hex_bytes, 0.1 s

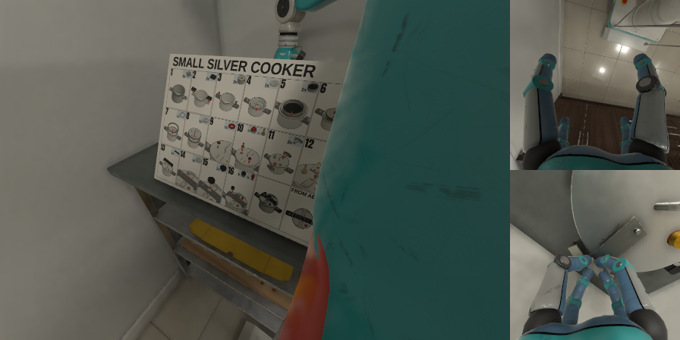R 100 150 653, 0 100 0, -90 0 44, 18, tips 0 -15 122, 10 0 123, 0 17 122, -10 0 123. L -344 141 -231, 0 100 0, 87 0 50, 126, tips 0 73 123, 73 0 123, 0 -73 123, -73 0 123. Base. Head -60 38. Camera 295, 0 62 79, 100 0 0

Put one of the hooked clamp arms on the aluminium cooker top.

80780A814800800800F88800800800800800800800800800800800800800800800800800800000800800800800800800800800800800800800800800800800800
